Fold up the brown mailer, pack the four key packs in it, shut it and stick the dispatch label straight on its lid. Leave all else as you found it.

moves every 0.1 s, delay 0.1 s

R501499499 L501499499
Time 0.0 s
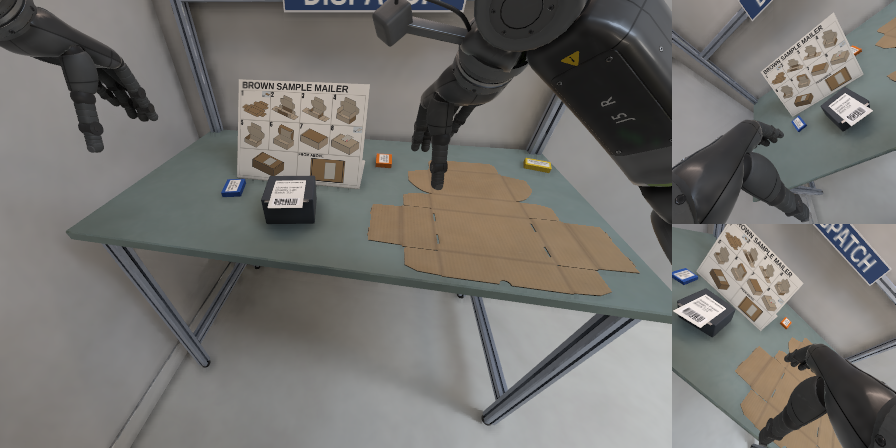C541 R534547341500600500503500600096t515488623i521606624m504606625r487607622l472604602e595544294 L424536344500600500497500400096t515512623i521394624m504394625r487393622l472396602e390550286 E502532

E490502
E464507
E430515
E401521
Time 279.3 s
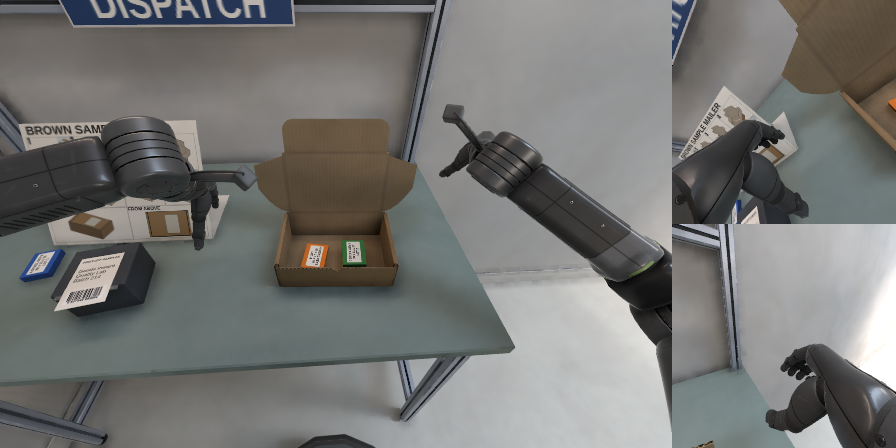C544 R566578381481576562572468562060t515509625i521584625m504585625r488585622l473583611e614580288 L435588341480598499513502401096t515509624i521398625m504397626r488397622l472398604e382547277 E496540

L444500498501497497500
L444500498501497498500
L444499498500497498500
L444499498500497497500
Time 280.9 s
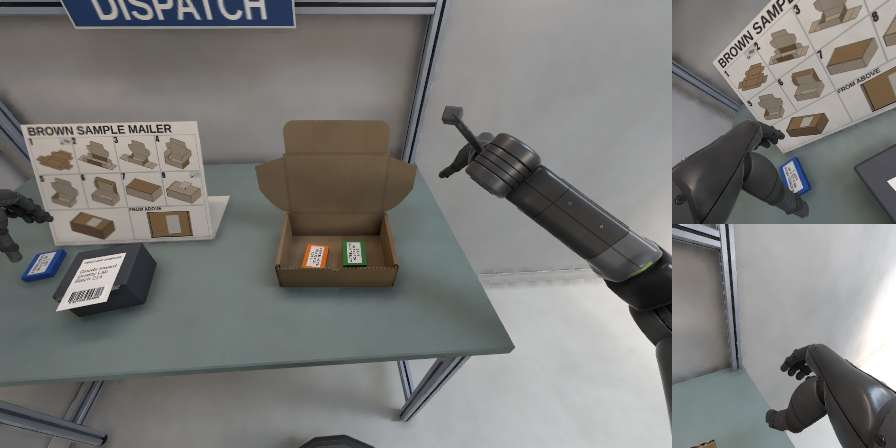C544 R566579381481577562572468562060t515509625i521584625m504585625r488585622l473583611e614580288 L344599341499600500529500404096t515509624i521398625m504397626r488397622l472398604e365555241 E496540

L479511502500498500500
L489505501500499500500
hold
hold
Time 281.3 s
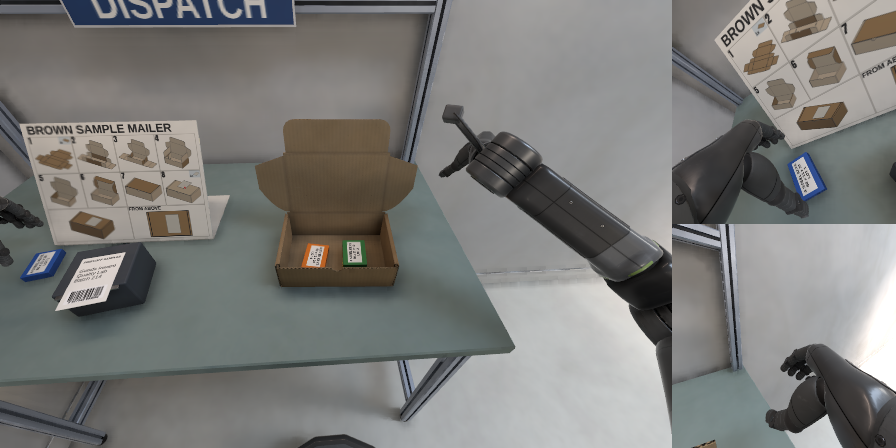C544 R566578381481577562572468562060t515509625i521584625m504585625r488585622l473583611e614580288 L336604342500600500530500405096t515509624i521398625m504397626r488397622l472398604e366556244 E496540

hold
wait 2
R502499499 L502498499
R503499499 L503498499
hold
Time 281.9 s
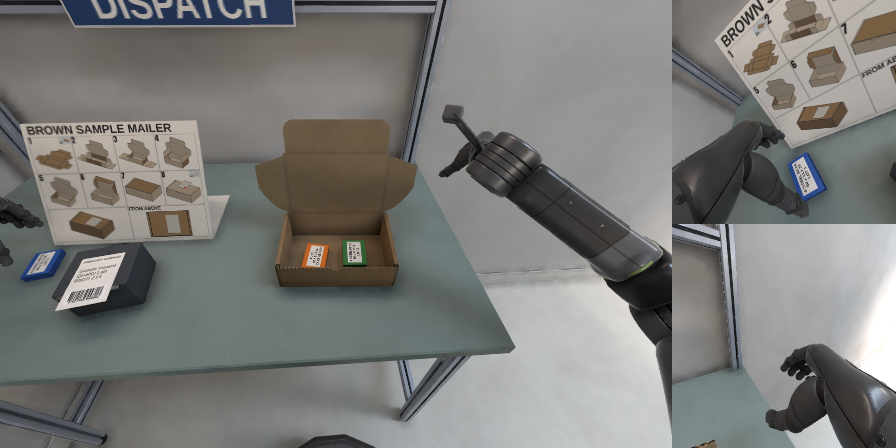C544 R567578381481577562572468562060t515509625i521584625m504585625r488585622l473583611e614580288 L336604342500600500530500405096t515509624i521398625m504397626r488397622l472398604e366556244 E496540

hold
hold
L502508497t500497500i500503500m500504500r500503500l500502501
L503519495500499500500t500493502i500501501m500501500
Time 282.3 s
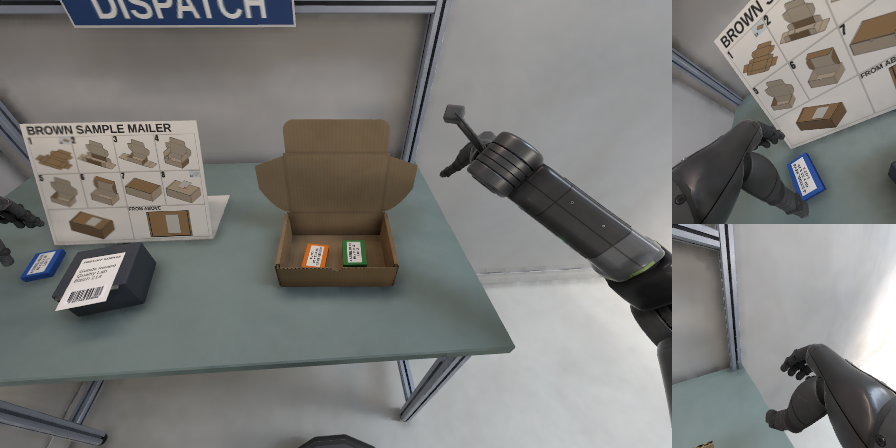C544 R567578381481577562572468562060t515509625i521584625m504585625r488585622l473583611e614580288 L336604342500600500530500405096t515509624i521398625m504397626r488397622l472398604e366556244 E496540

L503528494t500498500m500501500r500501500
L503530496t500496501i500502501m500501500r500501500
L503526498t500490501i499506501m500503500
L502519499t499500500i500501500m499500500
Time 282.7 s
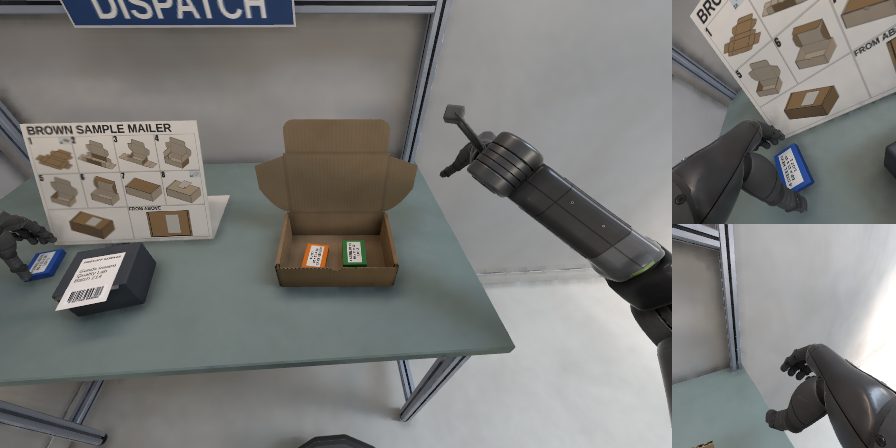C544 R567578381481577562572468562060t515509625i521584625m504585625r488585622l473583611e614580288 L337616340500600500531500405088t515503625i521400626m504400626r488400622l472400605e365559243 E496540

L501512499t500496500i500502500m500501500
L501506499t500504499i500499499m500502500r500502500
L500501501t500501499i500502499m500504500r500504500l500501501
L500499503t500501499i500502499m500504500r500504500
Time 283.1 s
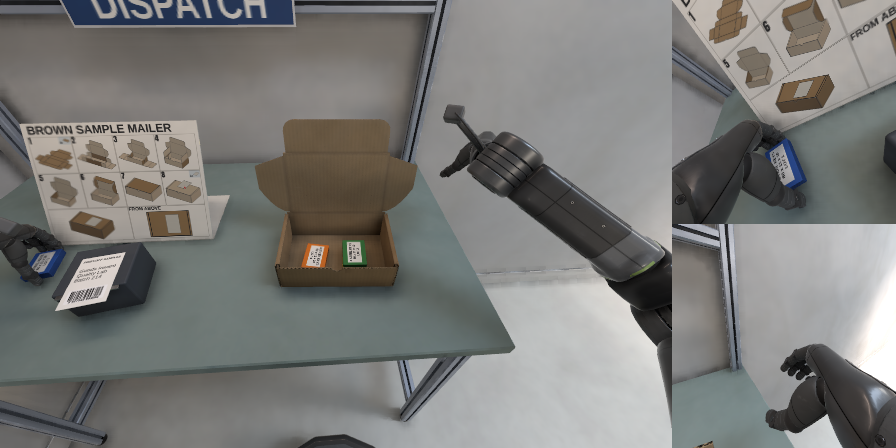C544 R567578381481577562572468562060t515509625i521584625m504585625r488585622l473583611e614580288 L337621340500600500531500405082t515500625i521403626m504402626r488401622l472400605e365560243 E496540

Lt500498500i500504500m500505500r500504500l500503501
Lt500497500i500505500m500505500r500504500l500505502
Lt500497500i500505500m500505500r500504500l500505502
Li500505500m500505500r500504500l500506502
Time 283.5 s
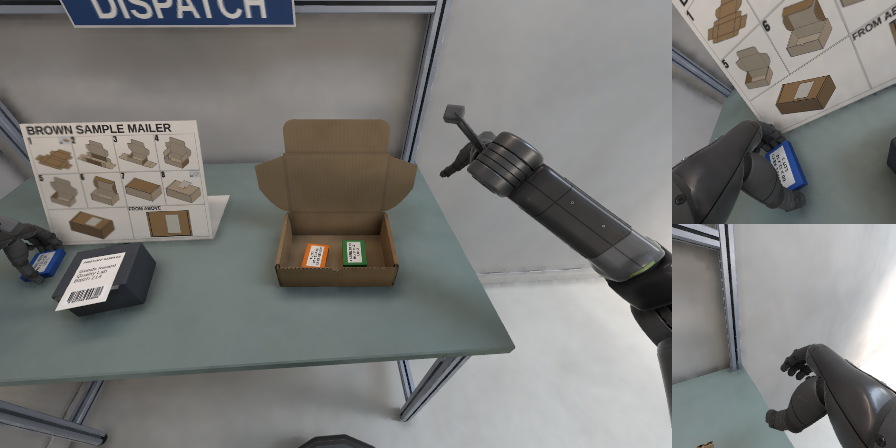C544 R567578381481577562572468562060t515509625i521584625m504585625r488585622l473583611e614580288 L337621341500600500531500405075t515499625i521409625m504408626r488407622l473408608e366560244 E496540

Lt500497500i500501500m500505500r500504500l500505501
Li500499500m500505500r500505500l499503500
Lt500497500m500500499r500505500l499500499
Lt500494500i500505500m500502499r500505500l499498498
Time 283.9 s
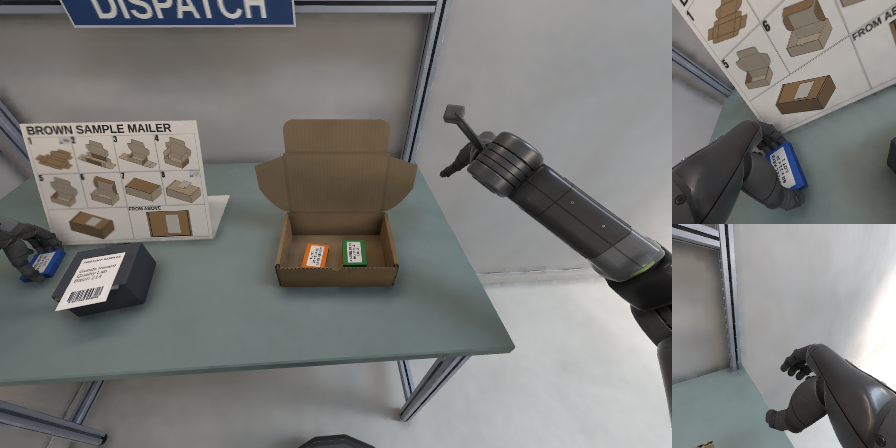C544 R567578381481577562572468562060t515509625i521584625m504585625r488585622l473583611e614580288 L337621341500600500531500405071t516497625i521410625m504412625r488412622l473418611e366560244 E496540

Lt500484500i500510500m500504499r500501500l499497498
Lt500477499i500513500m500507500r500502500
L501497499r500503500
L501493499t500477498i500513499m500508499l500501500
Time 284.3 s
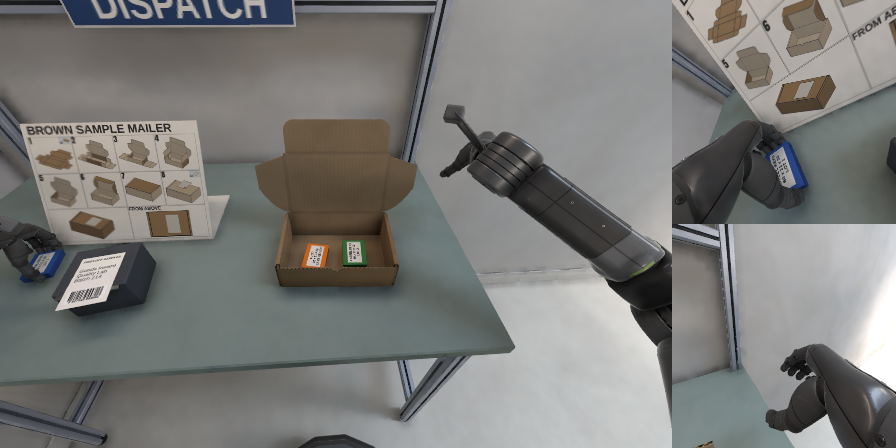C544 R567578381481577562572468562060t515509625i521584625m504585625r488585622l473583611e614580288 L337621341500600500531500405067t516495625i521413625m504412625r488412622l473415609e366560244 E496540

L501488499m500508499
L501481499
L502474499501500500500
L509467497501501500500
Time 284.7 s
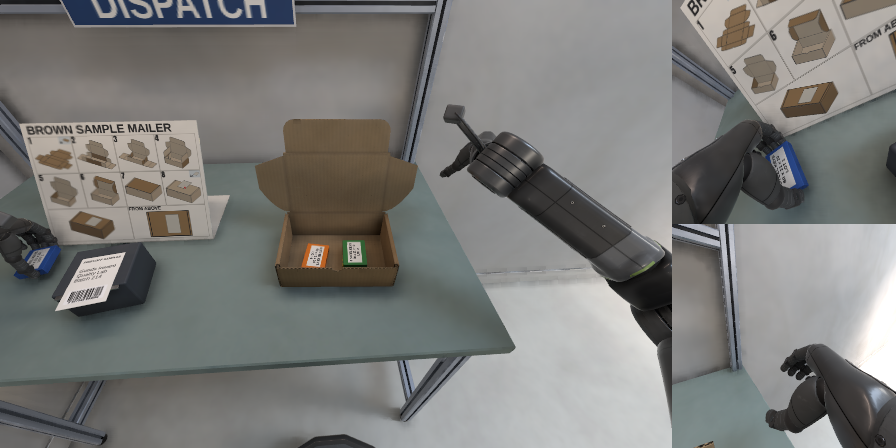C544 R567578381481577562572468562060t515509625i521584625m504585625r488585622l473583611e615580288 L337615341500600500531500405067t516495625i521413625m504413625r487413622l473416609e366559243 E496540

R501500499 L518462495500502500500
L527459493500503500500
L532459493500504500500
L540466495500504500500
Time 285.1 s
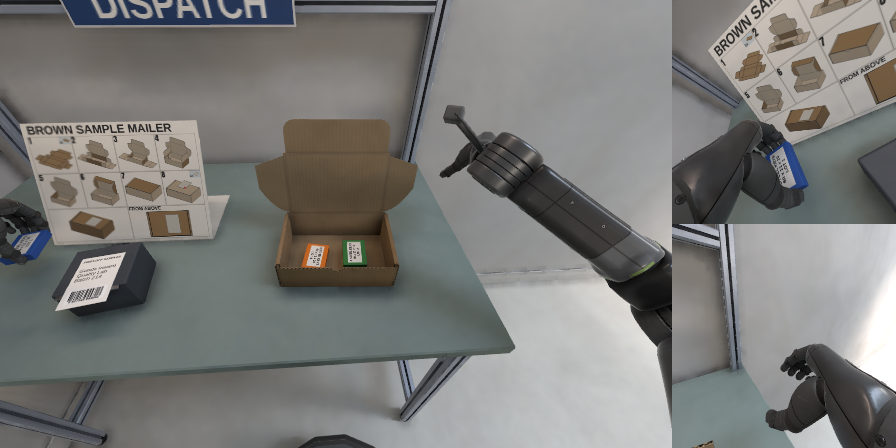C544 R567578381481577562572468562060t515509625i521584625m504585625r488585622l473583611e615580288 L345601339500600501528501404066t516495625i521413625m504413625r487413622l473416609e365557239 E496540

L547477498499504500500
L552486500499504500500
L554491501500504500500e500497503
L555493501500504500500e500494506
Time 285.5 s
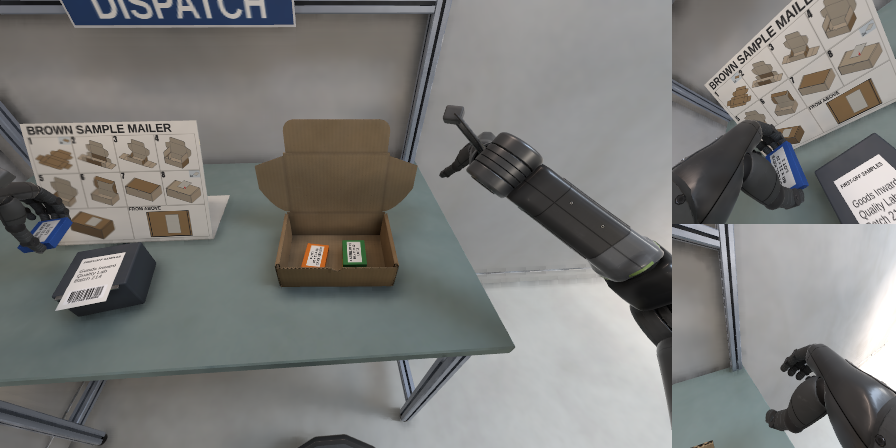C544 R567579381481577562572468562060t515509625i521584625m504585625r488585622l473583611e614580288 L368593339500600500522501402066t516495625i521413625m504413625r487413622l473416609e364555238 E496540

L554493501500504500500e502496510
L555494500500504499500
L555495500500504499500
L553495500500504500500
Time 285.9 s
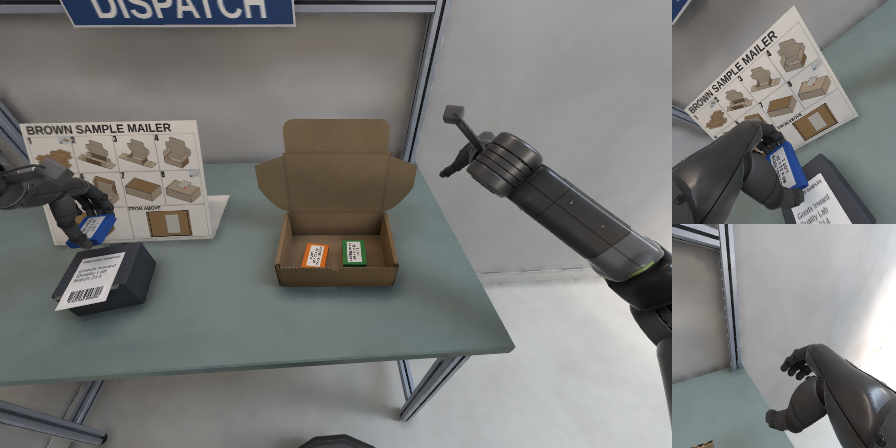C544 R567579381481577562572468562060t515509625i521584625m504585625r488585622l473583611e614580288 L388591340500600501517501401066t516495625i521413625m504413625r487413622l473416609e365554241 E496540

L554496500499504500500
L555497500499504500500
L554498500500504500500e509495527
L554497500500504500500e511494529
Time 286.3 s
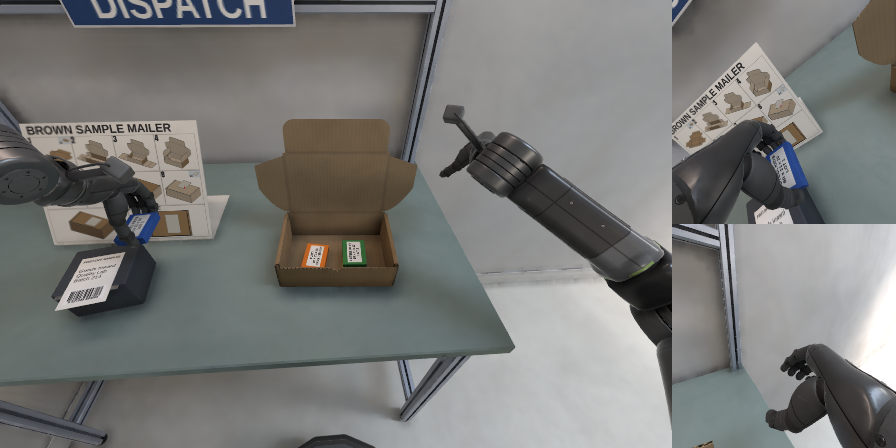C544 R567578381481577562572468562060t515509625i521584625m504585625r488585622l473583611e614580288 L410590340500600500511500401066t516495625i521413625m504413625r487413622l473416609e367553250 E496540

L553497499500504500500e513493530
L554497499500504499500
L554497499500504499500
L553498500500504500500
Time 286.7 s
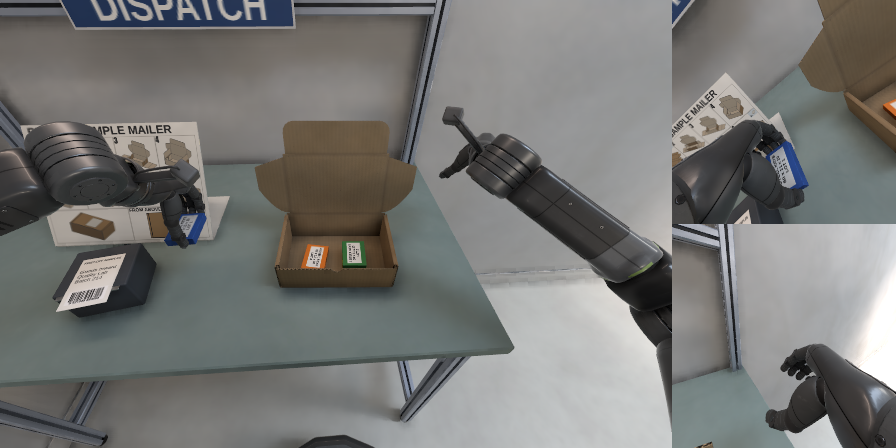C544 R567579381481577562572468562060t515509625i521584625m504585625r488585622l473583611e614580288 L436590341500600500505500400066t516495625i521413625m504413625r487413622l473416609e375551267 E496540

L553497500500504500500
L553498500500504500500e529494536
L553499500500504500500e532493535
L553503502501504500500e535495534
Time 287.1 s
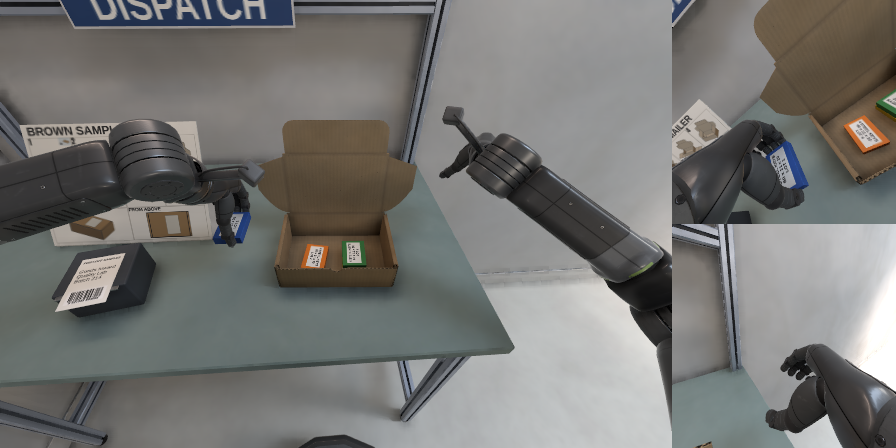C544 R567579381481577562572468562060t515509625i521584625m504585625r488585622l473583611e614580288 L456590341500600500500500400066t516495625i521413625m504413625r487413622l473416609e383550279 E496540

L551506505501503500500
L550510507500503500500
L549514509500504500500t499477498i499512500r501503500
L543522508500504499500
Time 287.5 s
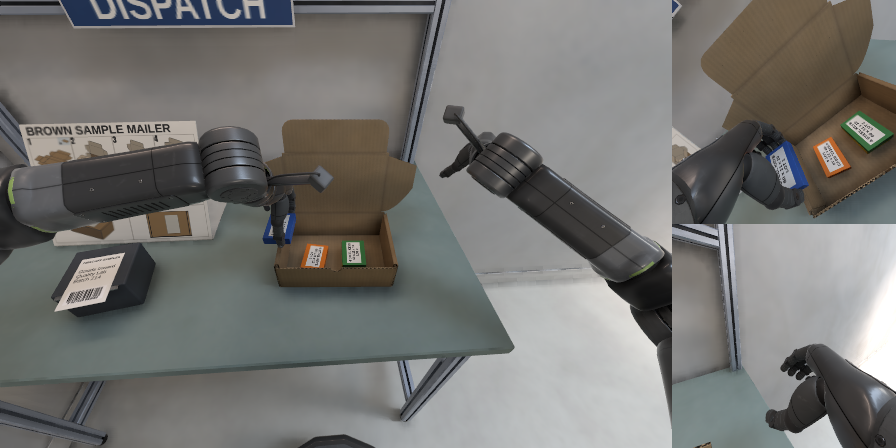C544 R567579381481577562572468562060t515509625i521584625m504585625r488585622l473583611e614580288 L477593344500600500495500400066t516495625i521413625m504413625r487413622l473416609e398549293 E496540

L534530506501503499500
L520535503e517517509
L508535501e509516504
L500529499500500500500
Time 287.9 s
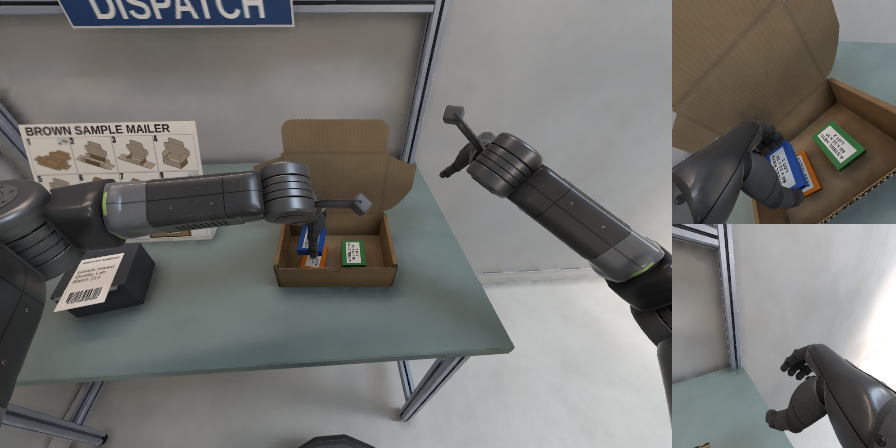C544 R567579380481577561572468562060t515509625i521584625m504585625r488585622l473583611e614580288 L490607347500600500491500400066t515495625i521413625m504413625r488413622l473416609e410555300 E496540

L498521498
L499512499
L499507499t499483499i500509500m501506500r500502500
L499503499t500494500i500503500m500502500r500501500
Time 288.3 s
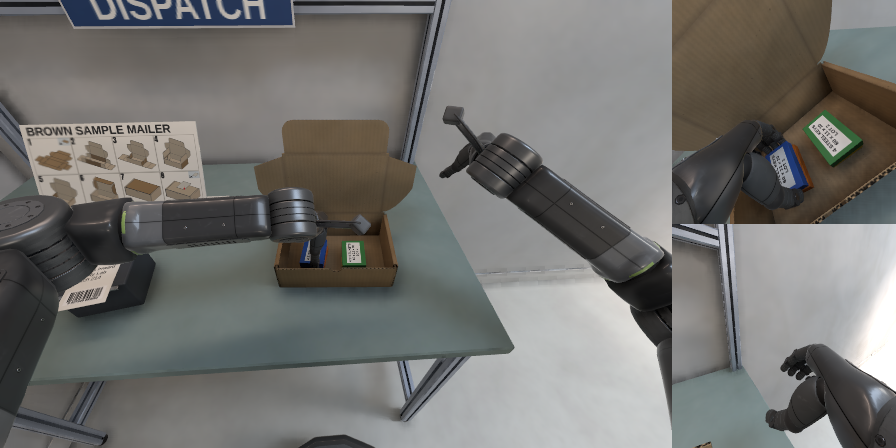C544 R567579381481577562572468562060t515509625i521584625m504585625r488585622l473583611e614580288 L490616347500600500491500400067t515495625i521413625m504413625r488413622l473416609e411561300 E496540

Lt500501500i500499500m500499500r500499500l500499500
Lt500501500l500498500
R499498499 Lt500501500i500498500m500498500r500498500l500497500
L499498499t500502500i500498500m500497500r500497500l500497500
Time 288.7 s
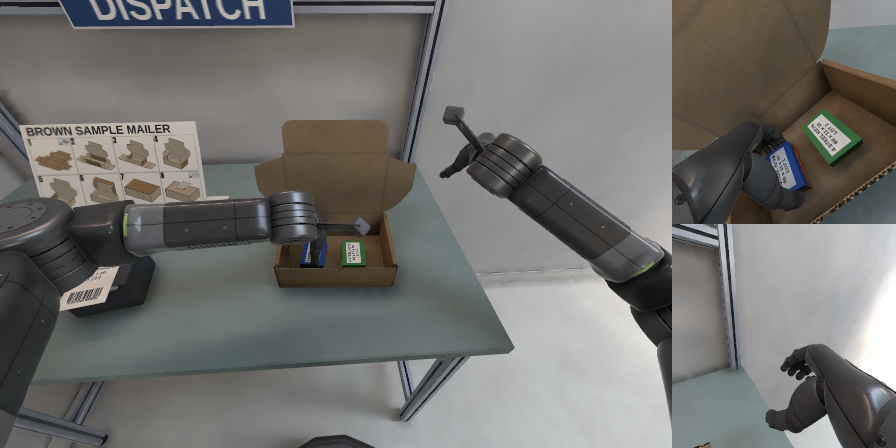C544 R567579381481577562572468562060t515509625i521584625m504585625r488585622l473583611e614580288 L490616347500600500491500400070t515497625i521412625m504411625r488411622l473414609e411562300 E496540

Lt500505500i500493500m500494500r500493500l500495499
Lt500505500m500494500l500492497
Lt500503500l500493498
Ll500495498
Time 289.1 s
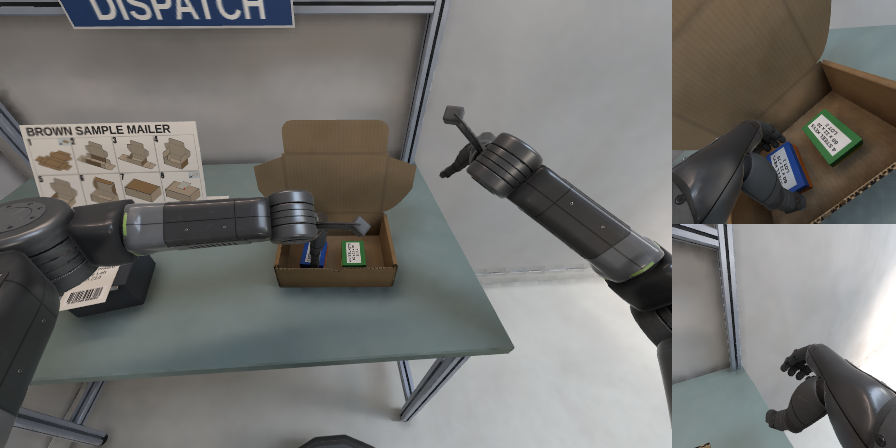C544 R567579381481577562572468562060t515509625i521584625m504585625r488585622l473583611e614580288 L490616347500600500491500400082t515502625i521405625m504405625r488405622l473406607e411561300 E496540

Lr500499500
hold
Ll500501501
hold
Ll499500500
hold
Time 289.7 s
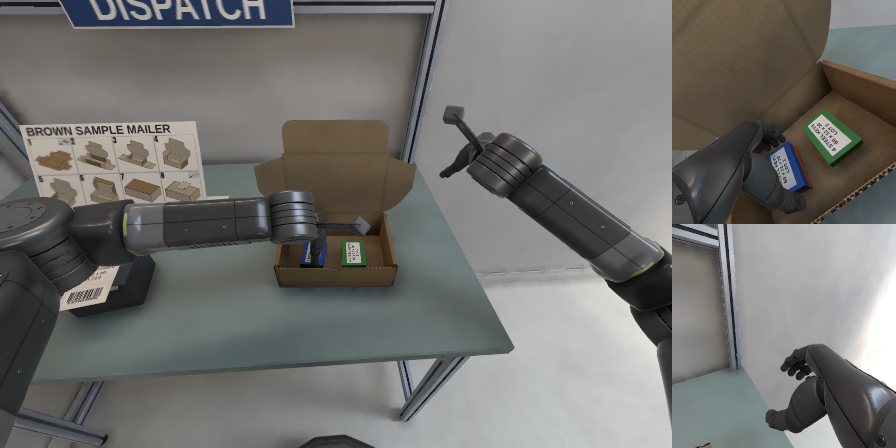C544 R567579381481577562572468562060t515509625i521584625m504585625r488585622l473583611e614580288 L490616347500600500491500400083t515503625i521404625m504404625r488404622l473404606e411561300 E496540

hold
L498499499
L497500499
hold
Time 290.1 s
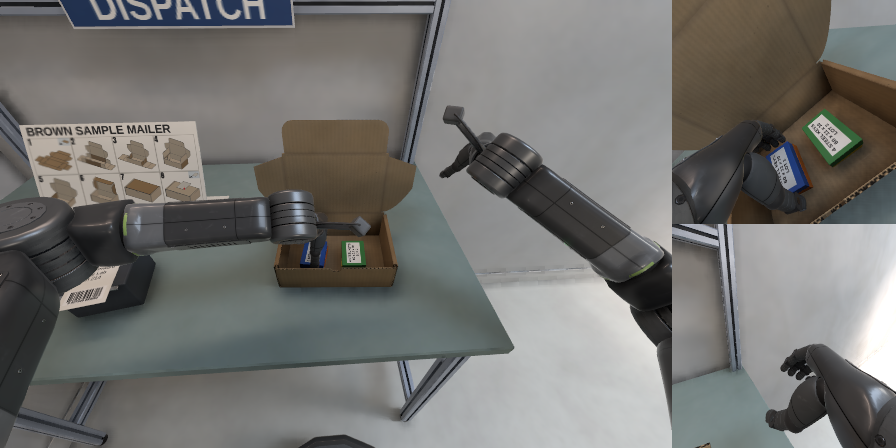C544 R567579381481577562572468562060t515509625i521584625m504585625r488585622l473583611e614580288 L490616347500600500491500400083t515503625i521404625m504404625r488404622l472403606e411561300 E496540

hold
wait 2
L499498499
L499495499
L499490499
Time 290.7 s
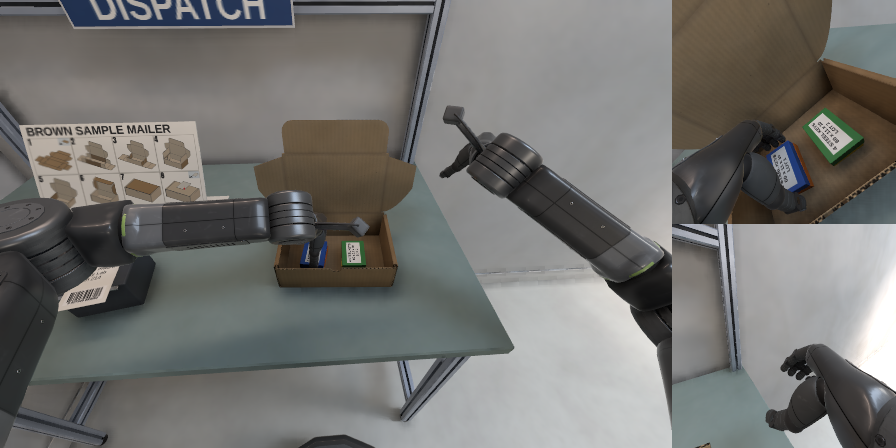C544 R567579381481577562572468562060t515509625i521584625m504585625r488585622l473583611e614580288 L490616347500600500491500400083t515503625i521404625m504404625r488404622l472403606e411562300 E496540

L499482499
L499475499r500501500
L498468498t500495501i500503501m500501500e499481500
L494463496501499500500t500498500i500502500m500502500l501510503e496478498
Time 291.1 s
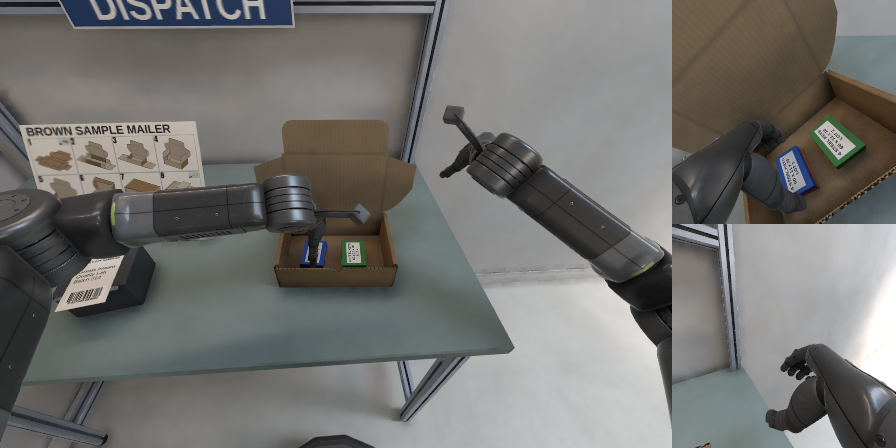C544 R567579381481577562572468562060t515509625i521584625m504585625r488585622l473583611e614580288 L490608347500600500491500400083t515502625i521404625m504404625r488404622l472403606e410558300 E496540

L486466491503496498500t500494500i500507500m500508500r500506500
L476473485506492495500t500491499i500509499m500510500r500511500
L466484480507488493500t500495500i500502500m500502500r500506500l500499500
L461490478508486492500t500501500i500501500m500501500r499500500l500501500
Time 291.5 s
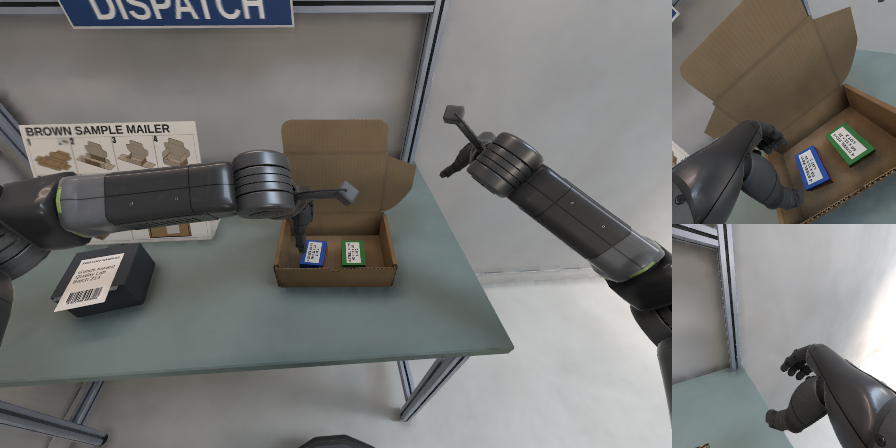C544 R567579381481577562572468562060t515509625i521584625m504585625r488585622l473583611e614580288 L483596343504600506500507400065t515493625i521413625m504413625r488413622l473413609e404552297 E496540

L461493479509486492500t500498500i500503500m500503500r500502500l500501500e466503475
L463493484509487493500t500492500i500505500m500503500
L466492496509487493500t500500499i500501500r500501500
L470491509508486493500t500499500i500502500m500501500r500501500
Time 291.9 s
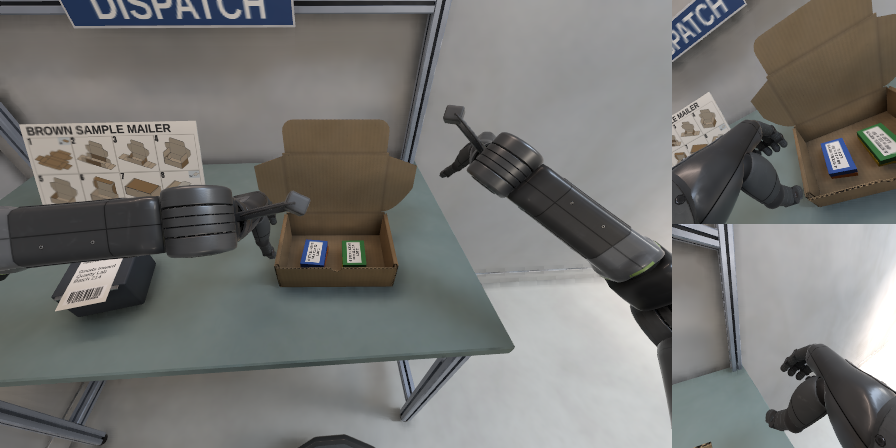C544 R567579381481577562572468562060t515509625i521584625m504585625r488585622l473583611e614580288 L467592336513597521521518404059t515489625i521416625m504414625r488414622l473413609e390553286 E496540

L473490522508486492500t500501500i501500500
L475489531509486492500i501500500
L476488534509486493500i500499500e496502496
L477487534509486493500e497501498
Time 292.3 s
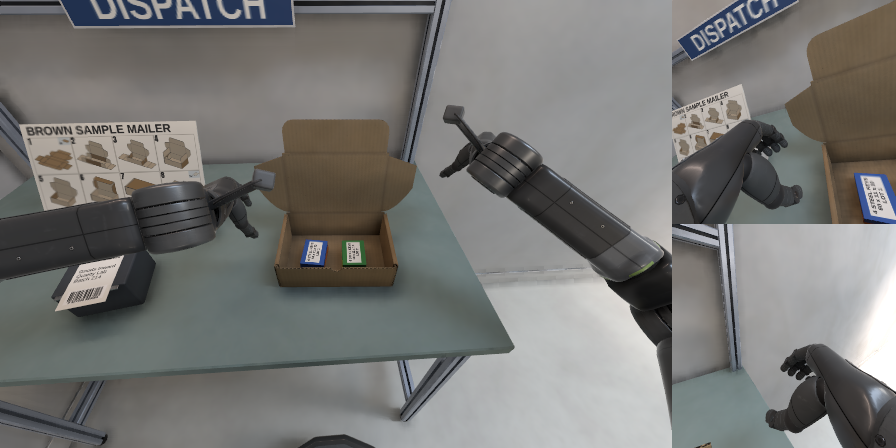C544 R567579381481577562572468562060t515509625i521584625m504585625r488585622l473583611e614580288 L456588347518591536542526413060t515491624i522416625m504415625r488415622l473413609e384556280 E496540

L477487534510486492500e500503500
L477488533510487492500e500504500
L478488532509487493500
L480489530508487494500
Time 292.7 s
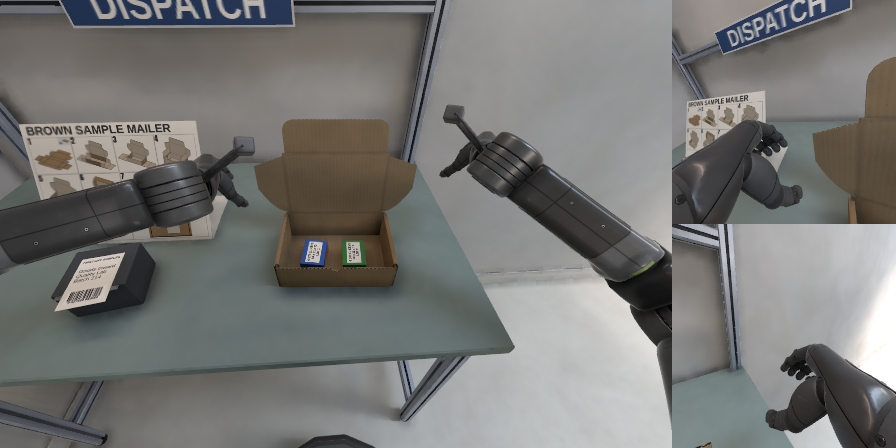C544 R567579381481576562572468562060t515509625i521584625m504585625r488585622l473583611e614580288 L446583362519583552561531428060t515491624i521416625m504415625r488415622l473413609e384557280 E496540

L483491525507489494500
L487493519506492495500
L492496510
hold
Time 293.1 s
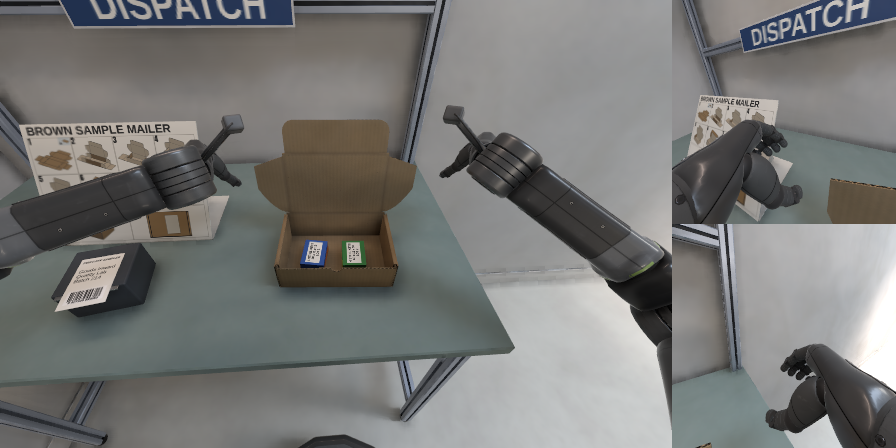C544 R567579381481577562572468562060t515509625i521584625m504585625r488585622l473583611e614580288 L439580373517577562573532440060t515491624i521416625m504415625r488415622l473413609e385559282 E496540

L500498499501499500500
hold
hold
hold
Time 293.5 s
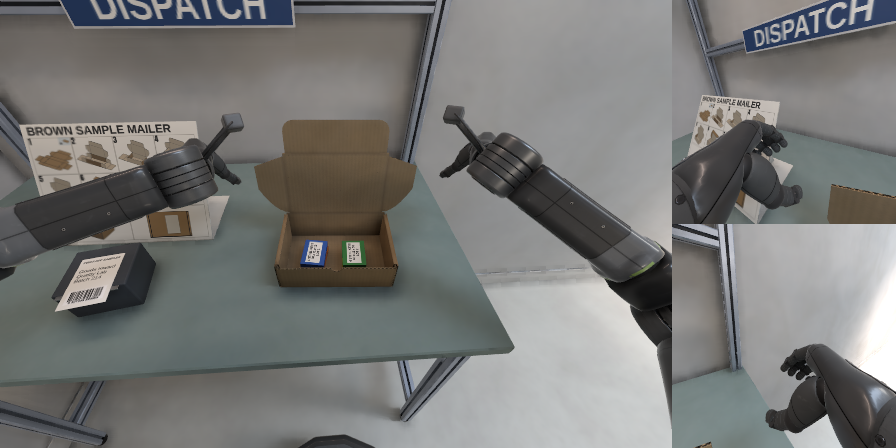C544 R567579381481577562572468562060t515509625i521584625m504585625r488585622l473583611e614580288 L439579373516576562574532441060t515491624i521416625m504415625r488415622l473413609e386559282 E496540

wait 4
R490502502 L504501507
R480506506 L507504515
R475508508 L509506520e515500514
R475507507 L509505519500501500500
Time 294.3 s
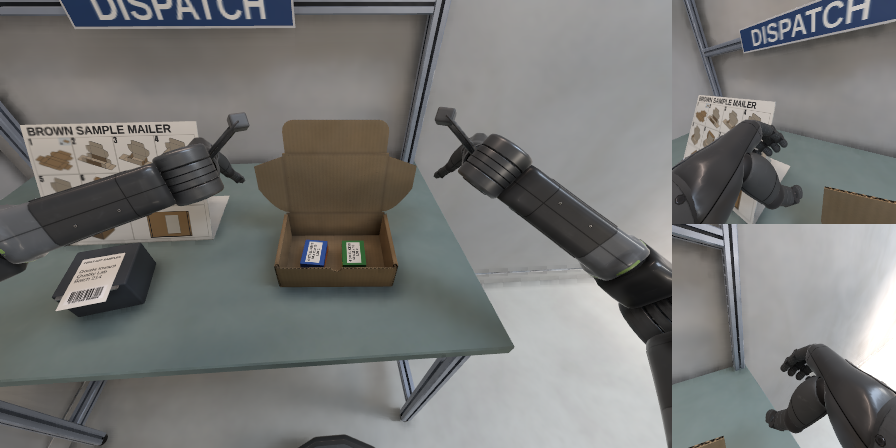C544 R563580382481576562572468562060t515509625i521584625m504585625r488585622l473583611e611581291 L441580377517576562574532441060t515491624i521416625m504415625r488415622l473413609e388560285 E496540

R478503503 L511501510
R483500498 L513500500500500500500
R488498493 L512498494
R491498491 L509498491
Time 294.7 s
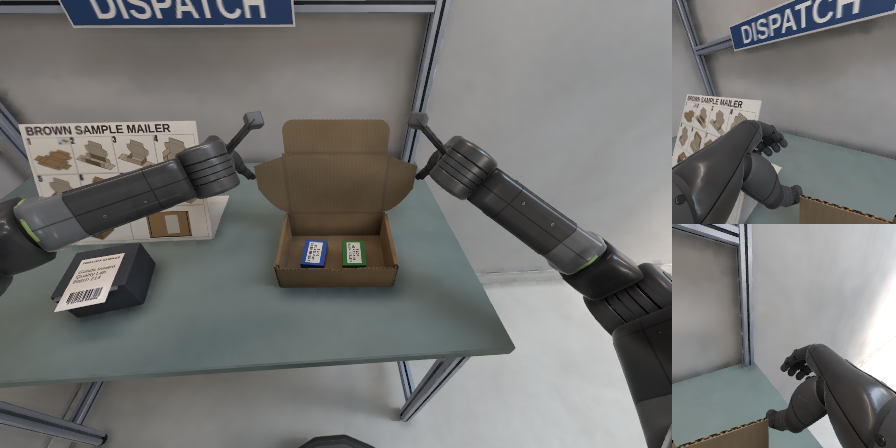C544 R554582384481577561572468562060t515509625i521584625m504585625r488585622l473583611e604583295 L446582381517577562573532440060t515491624i521416625m504415625r488415622l473413609e393560289 E496540

R494498490 L507497490
R492498490500499500500t502499500 L507498490t501502500
R491498489t503496500 L509498489t503504500
R489498488t505493500 L511498488t505507500
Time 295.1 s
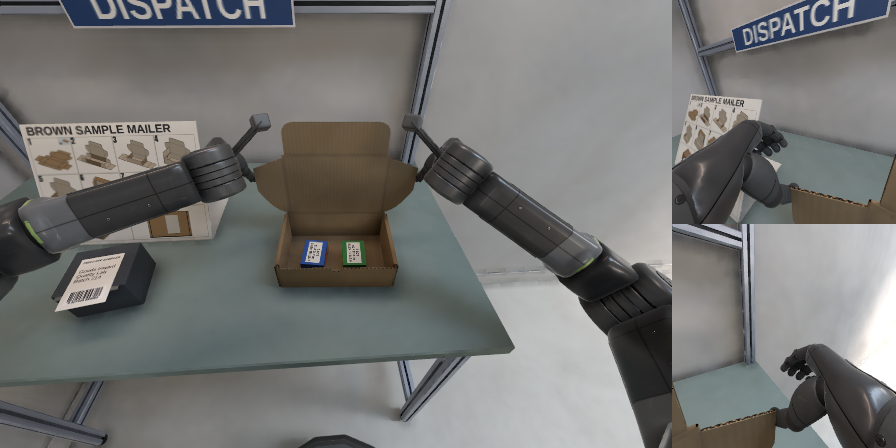C544 R551582380481577562572468562055t511514624i521584625m504585625r488585622l473583611e604584295 L448582378517577562574532440055t512486624i521416625m504415625r488415622l473413609e393560289 E496540

R486498487t507490500 L514498487t507509500
R484498486t509488500 L516498486t508511500e506497505
R484500487t509488500 L516499487t508511500
R486499488t507492500e493499506 L514498489
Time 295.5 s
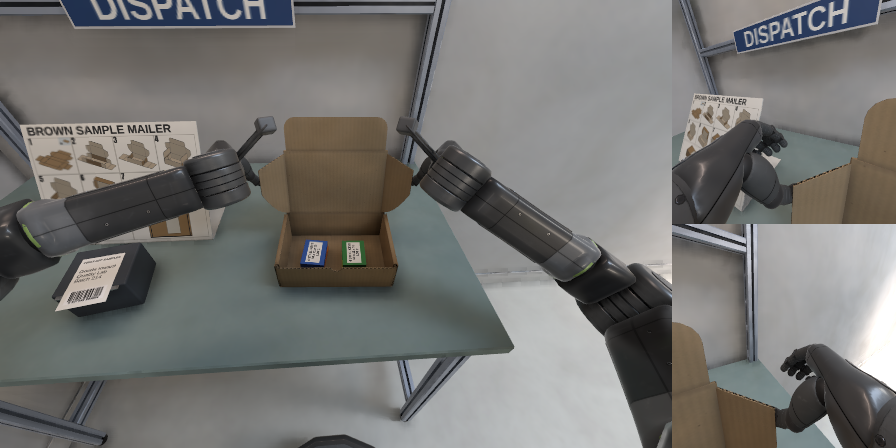C544 R547581375481576561571468562060t515509624i521584625m504585625r488585622l473583611e602585297 L453581373517577562573532440060t515491624i521416625m504415625r488415622l473413609e394559290 E496540

R486498489 L514498489
R486497489t503498500 L514498489
R485497490t501500500 L514498490t501501500
R485497491t500501500 L514498491t501500500
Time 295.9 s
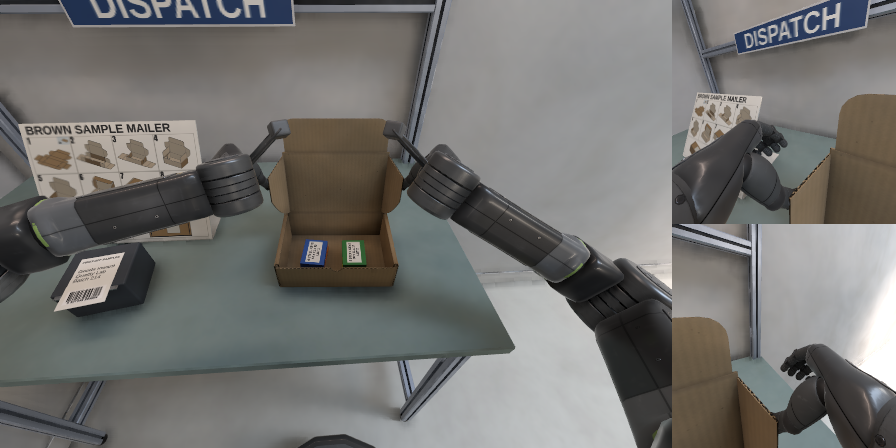C544 R542581371481577561572468562065t519505624i521584625m504585625r488585622l473584611e600585298 L458580369517577562573532440064t518495624i521416625m504415625r488415622l473413609e397559292 E496540

R486498493t499501500 L514498493t500499500
R487498495500499500500t499501500 L513498494500501500500t500499500
R492497497501495502500 L509496497501505498500t499500500e499497499
R496496499501491504500 L504495499501509496500t500501500
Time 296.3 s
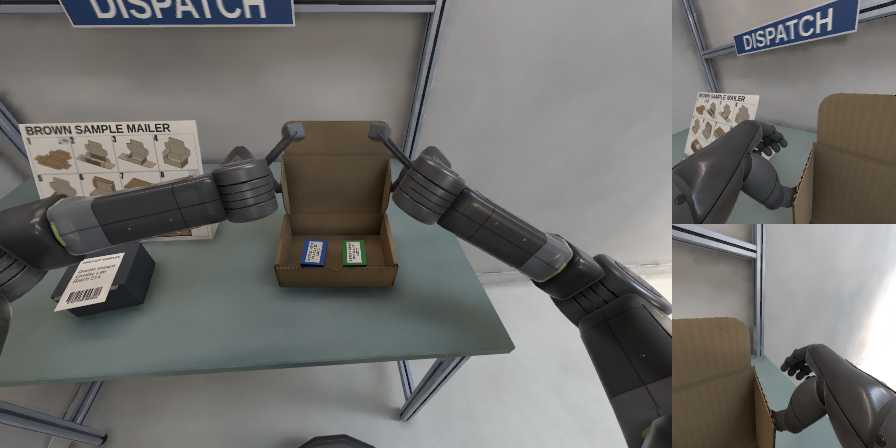C544 R536580368481576561571468562060t516509624i521584625m504585625r488585622l473584611e596585300 L463580367517577562573532440061t516491624i521416625m504415625r488415622l473413609e400560294 E496540

R499497499501489506500 L501496500501511494500
R499499500501488506500 L500500500501512494500
R499500501501488506500 L500500500501512494500
R499500501500488506500 L500500501501512494500t503504500
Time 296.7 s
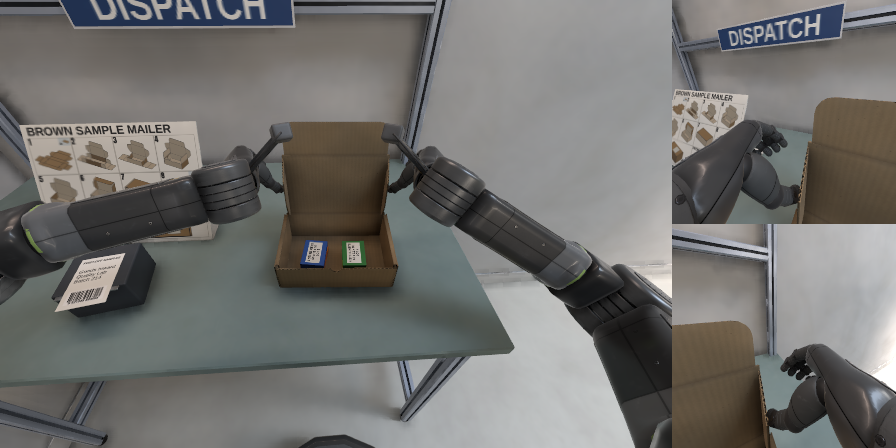C544 R535580368467574559563472572059t514510624i521584625m504585625r488585622l473584611e601587296 L465580367531574559565529430059t514489624i521416625m504415625r488415622l473413609e394560290 E496540

R499500501500488506500e517498487 L501500501500512493500
R499500501500488506500 L501500501499512493500
R498500501499488507500t503496500 L501501501499512494500t504504500
R498501501499488507500 L502501501499512494500t504504500e489500489
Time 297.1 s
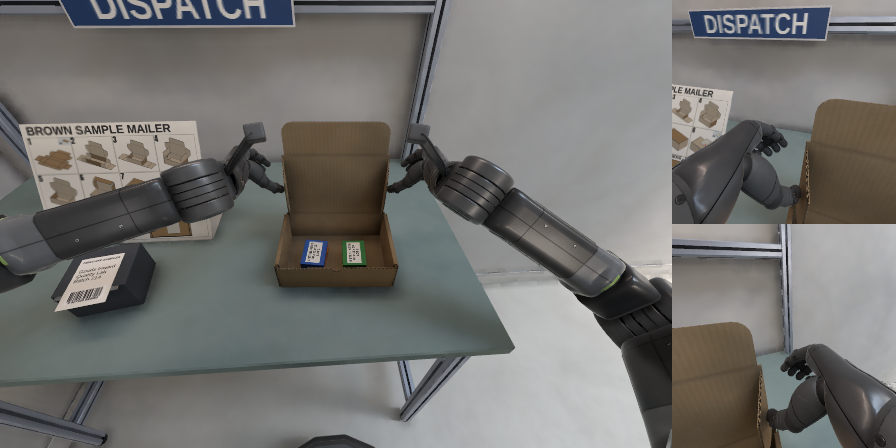C544 R534580369451571551552477582059t514510624i521584625m504585625r488585622l473584611e608586290 L466580368548571552554523419059t514490624i521416625m504415625r488415622l473413609e388562284 E496540

R498501502498488506500 L502501502499512494500t504504500
R499501502498488505500t503496500 L502500502498512494500
R498501502498488506500 L501500502497512494500
R498501502497488506500 L502500502497512494500
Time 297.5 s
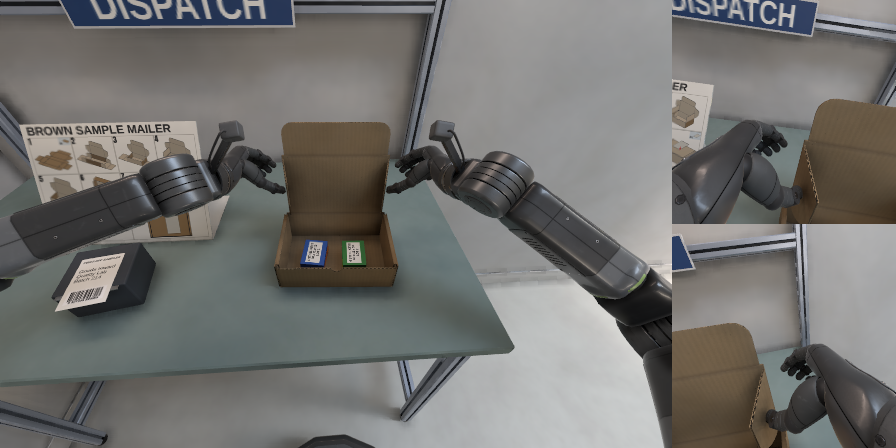C544 R533581370436567539537483591060t515509624i521584625m504585625r488585622l473584611e613586286 L467581368562567541540517410061t515491624i521416625m504415625r488415622l473413609e384563280 E496540

R497501502496487506500 L503501502497513494500
R496500502496488505500t501501500i500499500m500498501r500498500l499504499 L504501502496513494500t501500501r500502500l500501500
R495500502496488505500t500505500i500498500m500499500l499502499 L505501502496512495500t500494500i500502500m500501500
R493501502496487505500t501512500i500495500m500498500r500495500l499497499 L506501502496512495500t500488500i500505500m500503500r500505500l500505500
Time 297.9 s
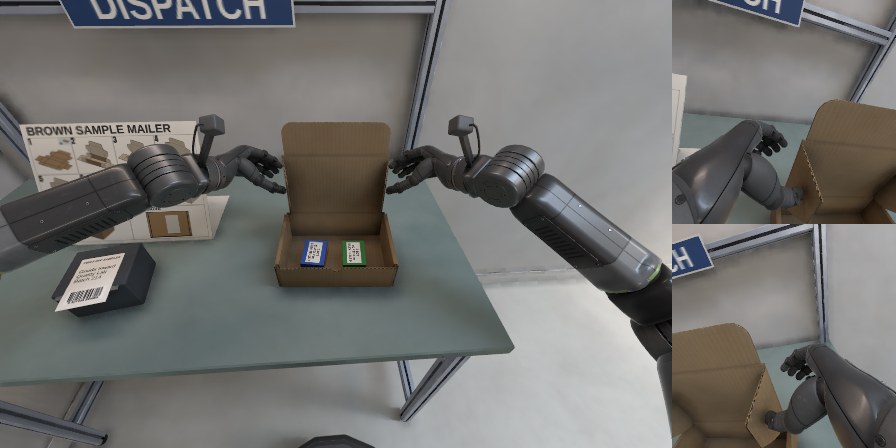C544 R531582370425563522521491597061t515508624i521584625m504584625r488585622l473584611e615584285 L469581369574563524524509403062t516492624i521416625m504415625r488415622l473413609e383561279 E496540

R492502501495487504500t502521498i500489499m500495499 L508502502495512496500t501480498i500510499m500505499
R491502501495488504500t502522497i500488499m500493499r500494500l500495498 L508502502495512496500t501479497i500512499m500508499r500506500l499506500
R489501500496488503500t502524494i500486498m500489499r500494500l500496499 L510501500496513497500t502476494i500515498m500511498r500506500l499505500e510503511
R488500499498488502500t502521494i500486498m500489499r500492500l500493500 L511501499498512498500i500511498m500510499r500508500l500508500
